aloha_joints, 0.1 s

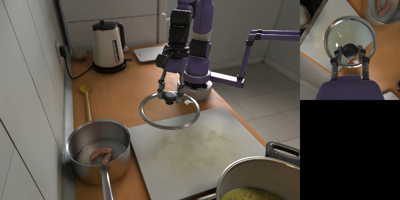R joints -3 1 106 -1 57 0, 330 18 187, 27 2 -96, 6 -100 -1, 40. Camera 800 205 543, -71 -38 -59, -47 88 -1
[-0.048, 0.017, 1.855, -0.015, 0.998, 0.005, 0.48]

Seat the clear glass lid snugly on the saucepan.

[0.065, 0.183, 1.660, -0.009, 1.015, 0.000, 0.36]
